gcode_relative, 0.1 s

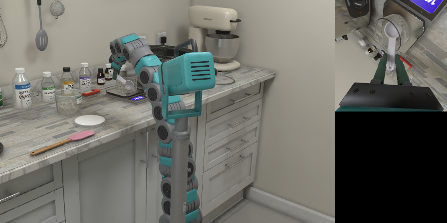R 603 -197 1010, 59 -41 -70, -17 78 -60, 22. Camera -828 1163 1528, 60 -73 -33, -77 -64 2

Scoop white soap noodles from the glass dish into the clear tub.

G91 G1 X-3.4 Y0.2 Z0.1 A0.2 B0.3 C0.0 S0.1
